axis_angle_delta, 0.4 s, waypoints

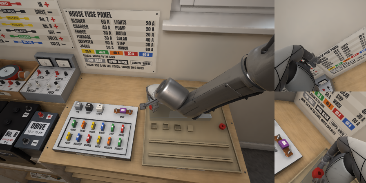R 671 -224 129, 0 0 -100, 97 26 0, 12, tips 15 31 134, 16 69 135, 7 48 68, -11 47 60. L 689 70 619, 0 0 -100, -100 0 0, 104, tips 9 10 133, 25 -112 135, 7 -113 135, -11 -113 131. Base. Camera 257 -187 711, 65 4 -76, 2 -100 -3

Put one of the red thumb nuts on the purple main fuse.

right position: 3.0 16.2 -0.7; rotation: -0.01 -0.02 -1.00 19.7; gripper: 0.0; thumb: -0.1 1.1 -0.3; index: 0.2 -1.1 -0.3; middle: 0.0 0.0 0.0; ring: 0.0 0.0 0.0
left position: 0.0 0.1 0.0
base: 0.0 0.0 0.0
